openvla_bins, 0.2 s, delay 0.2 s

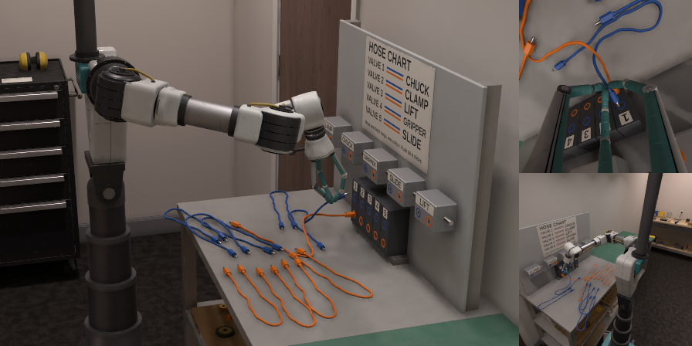R 208 75 2460, 26 88 41, 66 -47 59, 3, tips 0 -6 199, 11 6 197, -5 2 197. Base. Camera 1025, 1 -94 -34

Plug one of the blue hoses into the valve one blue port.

134 130 131 124 125 137 0 128 128 128 128 128 128 128 128 128 128 128 128
